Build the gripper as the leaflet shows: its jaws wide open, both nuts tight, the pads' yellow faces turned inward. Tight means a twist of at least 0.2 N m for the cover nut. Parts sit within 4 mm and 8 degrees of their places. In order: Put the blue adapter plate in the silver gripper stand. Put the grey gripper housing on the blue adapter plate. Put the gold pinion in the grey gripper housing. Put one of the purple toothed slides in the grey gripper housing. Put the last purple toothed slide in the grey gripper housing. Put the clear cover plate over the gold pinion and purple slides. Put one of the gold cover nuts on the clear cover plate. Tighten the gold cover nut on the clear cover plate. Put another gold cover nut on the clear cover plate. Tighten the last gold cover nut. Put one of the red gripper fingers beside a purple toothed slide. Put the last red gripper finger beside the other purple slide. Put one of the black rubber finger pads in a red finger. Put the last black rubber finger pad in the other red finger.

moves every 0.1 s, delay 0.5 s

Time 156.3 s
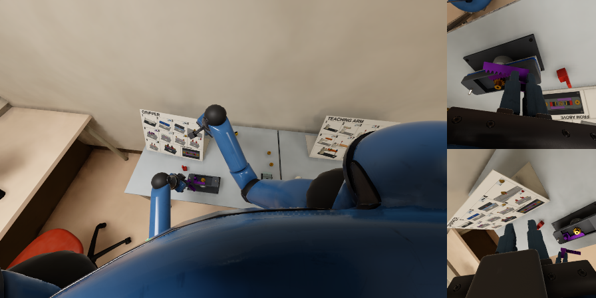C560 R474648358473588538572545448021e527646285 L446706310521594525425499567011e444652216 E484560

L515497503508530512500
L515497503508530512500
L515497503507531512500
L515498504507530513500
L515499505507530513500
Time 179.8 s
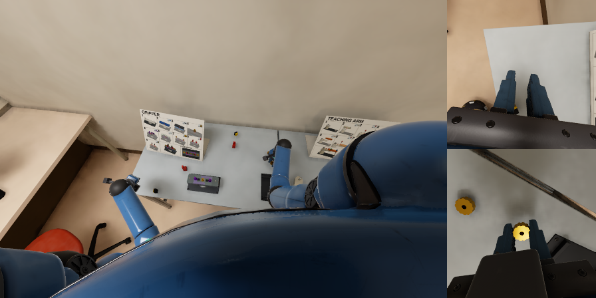C560 R578729351501600501553500415024e552650278 L371708311469588536544480587021e441653230 E484560

R449488488499465501500
R450489488500466501500
R450490488500466500500
R449491488499465500500
R449492488499465501500
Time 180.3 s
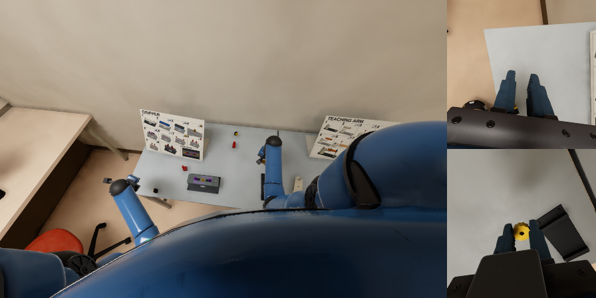C560 R558716347501600501586499448024e547652267 L371708311469588536544480587021e441653230 E484560

R450492488499465501500
R450493488499466500500
R449493489500466501500
R448494488500465501500
R447494487499465500500
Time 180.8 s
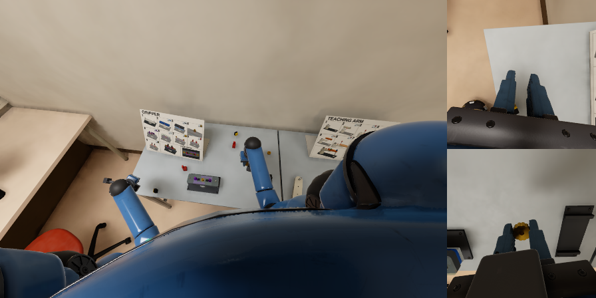C560 R527709340501600501598499518024e545653262 L371708311469588536544480587021e441653230 E484560

R447495488499466500500
R447496488499467501500
R446497488499467501500
R446498488500468500500
R447499488500469500500
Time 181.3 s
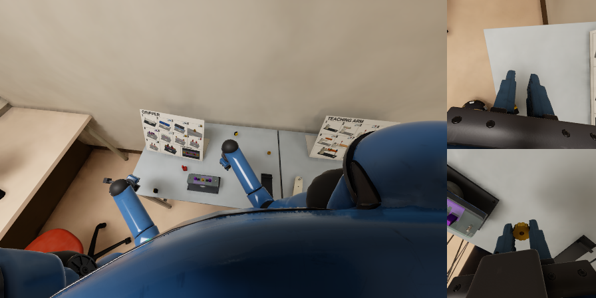C560 R502706334501600501571499570024e542652264 L371708311469588536544480587021e441653230 E484560

R449502488500469501500
R451505489499471501500
R459510490499475500500
R468513492500480500500
R481515495500487501500
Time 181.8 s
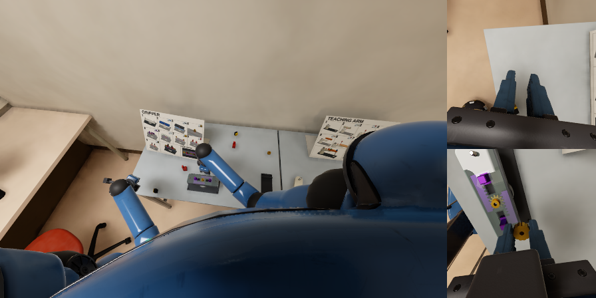C560 R473704327501600501516499599024e530650272 L371708311469588536544480587021e441653230 E484560

R491514498500494501500
R497509499
hold
hold
hold
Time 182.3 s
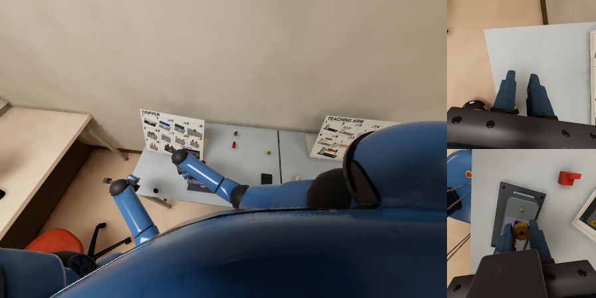C560 R449708322501600500466500594024e515645278 L371708311469588536544480587021e442653230 E484560

R500500501
R500500502
R501501503
R501502502500500501500
R500503501
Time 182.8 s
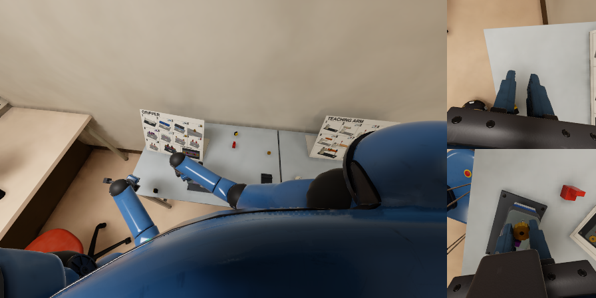C560 R446712321500600500461500592024e513644278 L371708311469588536544480587021e441653230 E484560

R500504500
R500504499
R500505499
R500506500
R500504500
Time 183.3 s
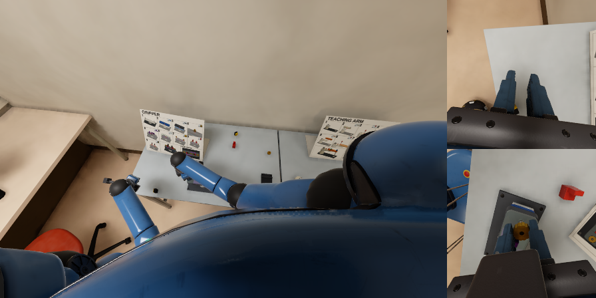C560 R446713322500600500461500592024e513644279 L371708311469588536544480587021e441653230 E484560

R501504500
hold
R500500500
hold
hold
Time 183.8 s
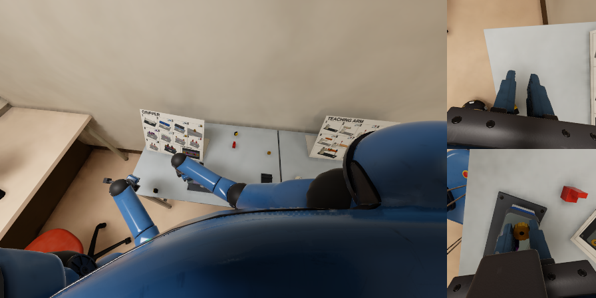C560 R446715322500600500461500592024e513644279 L371708311469588536544480587021e441653230 E484560

hold
hold
hold
R501500500500524500500
R501500500500548500500
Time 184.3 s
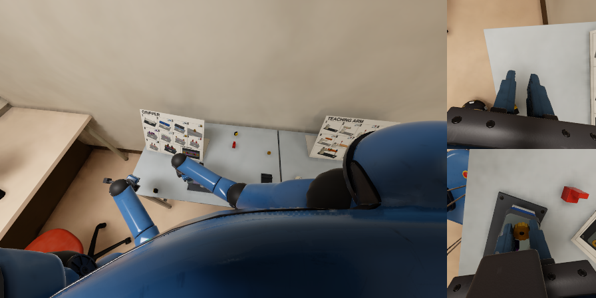C560 R446716322500600500461500592024e513644279 L371708311469588536544480587021e441653230 E484560

R500500500500555500500
R500500501500555500500
R500500501500555500500
R500500501500556500500
R500500501500556500500
R501500501500555500500
R501500501500555500500
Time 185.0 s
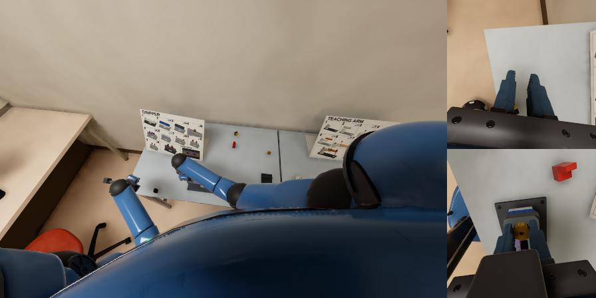C560 R446716322500600500517500598024e513644279 L371708311469588536544480587021e442653230 E484560

R501500501500556500500
R501500501500556500500
R501500501500556500500
R501500501500555500500
R501500501500555500500
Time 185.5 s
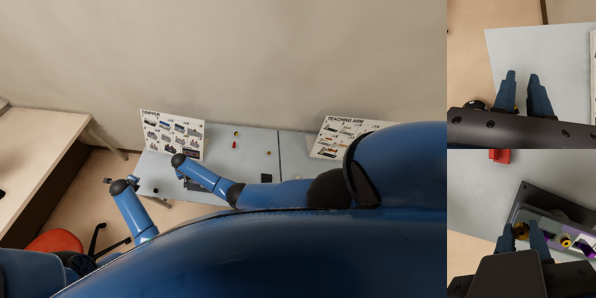C560 R446716322500600500595500533024e513644279 L371708311469588536544480587021e441653230 E484560

R501500501500556500500
R501500501501556500500
R501500501501555500500
R501500501500552500500
R501500501500532500500
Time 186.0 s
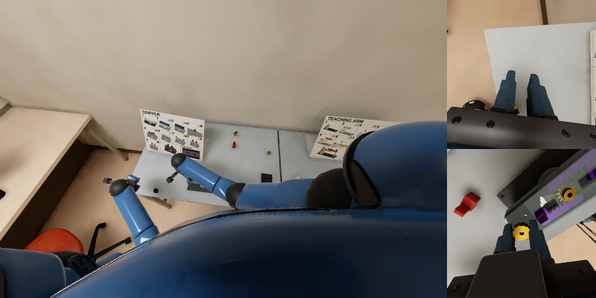C560 R446716322500600500574500433024e513644279 L371708311469588536544480587021e442653230 E484560

R501500501501511500500
hold
hold
R501500500500499500515
R501500500500499500505
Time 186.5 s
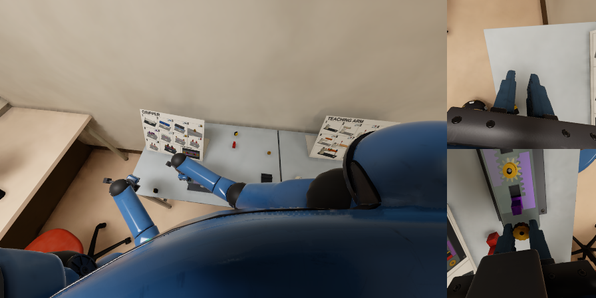C560 R446716322500600499479499402024e513644280 L371708311469588536544480587021e441653230 E484560

hold
hold
R501499500500496500500
R500496500500477500500
R500493500500456500500
R500492500500447500500
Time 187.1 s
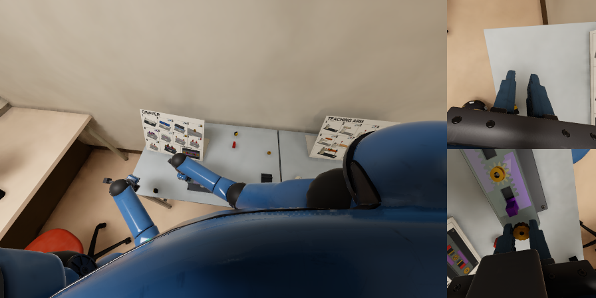C560 R446716322500600500470500405030e513644279 L371708311469588536544480587021e442653230 E484560

R500493500500446500500
R500496500500445500500
R500499500500444500500
R500499500500443500500
R500499500500443500500
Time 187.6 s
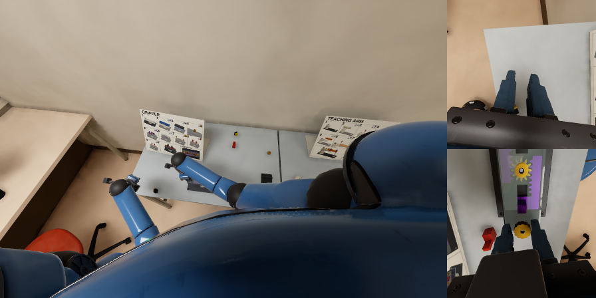C560 R447714322500600500515500401029e513644279 L371708311469588536544480587021e441653230 E484560

R500500499500443500500
R500500500500443500500
R500500500500443500500
R500499500500443500500
R500499500500444500500
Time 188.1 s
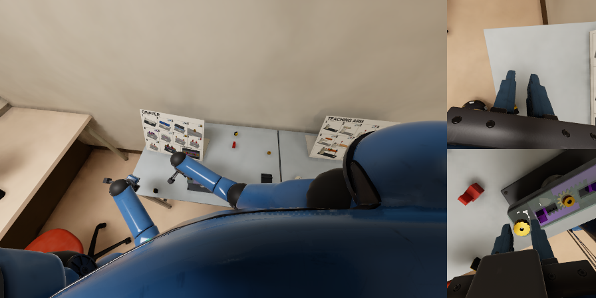C560 R446713322500600500597500476029e513644279 L371708311469588536544480587021e441653230 E484560

R500500500500444500500
R500500500500443500500
R500500500500443500500
R500500500500444500500
R501500500500443500500
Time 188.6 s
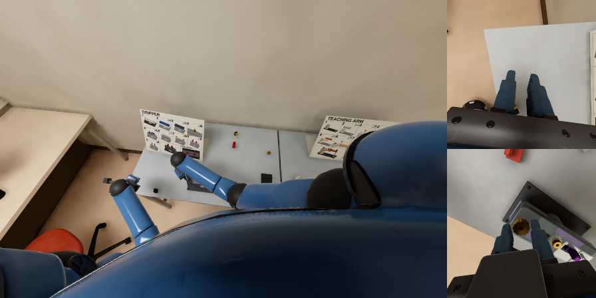C560 R446712322500600500573500568029e513644279 L371708311469588536544480587021e441653230 E484560

R501499500501443500500
R500499499501444500500
R500500499500443500500
R500500500500443500500
R500500500500444500500
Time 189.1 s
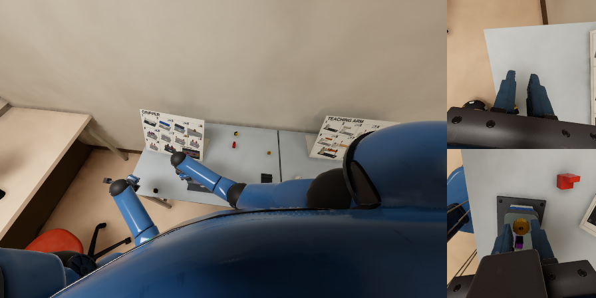C560 R446713322500600500463500593029e513644279 L371708311469588536544480587021e441653230 E484560

R500500500500444500500
R500499500500443500500
R500500500500446500500
R500506500500461500500
R500511500500477500470
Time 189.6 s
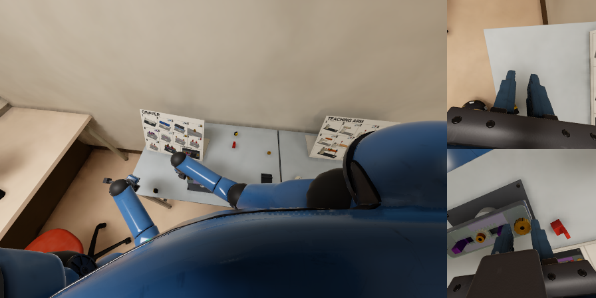C560 R446713322500600500402500522029e513644279 L371708311469588536544480587021e441653230 E484560

R500508500500490500500
hold
hold
R501500499500500500500
hold
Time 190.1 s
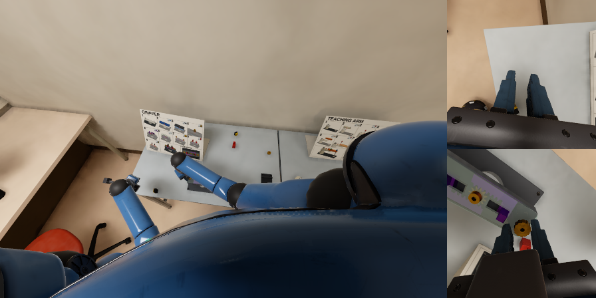C560 R446714322500600500423500437029e513644279 L371708311469588536544480587021e441653230 E484560

hold
hold
hold
hold
hold
hold
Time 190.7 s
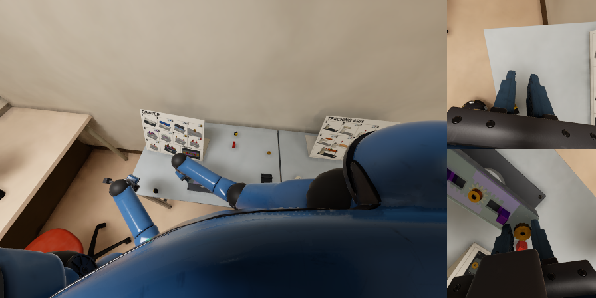C560 R446716322500600500426500433026e513644279 L371708311469588536544480587021e441653230 E484560

R500500501500523500500
R500500501500546500500
R501500501501553500500
R501500501500554500500
R501500501500554500500
R501500501500554500500
R501500501500554500500
